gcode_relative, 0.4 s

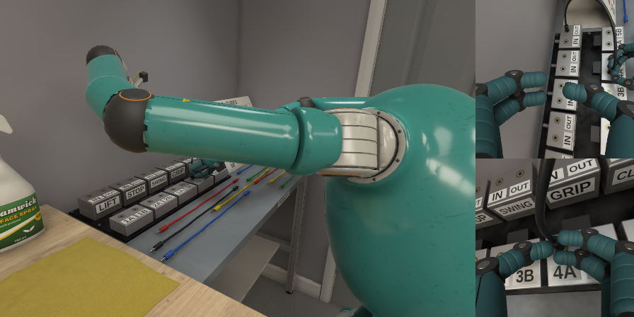R 577 160 909, 70 32 -64, 19 -94 -27, 1, tips 0 -10 130, 12 11 131, -12 5 130. L 653 269 1096, 41 -59 -70, -91 -31 -27, 16, tips 0 17 130, 12 -16 131, -12 -16 131. Base. Camera -106 659 1262, 65 -69 -33, -72 -69 3

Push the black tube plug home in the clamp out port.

T1 G91 G1 X0.4 Y0.1 Z-1.8 A0.0 B0.0 C0.0 S0.0
T1 M100 (thumb) 0.0 1.0 -1.5
T1 M100 (index) 0.0 -1.5 -1.7
T1 M100 (middle) 0.0 -1.5 -0.5
T2 G91 G1 X0.0 Y0.0 Z0.0 A0.0 B0.0 C0.0 S16.0
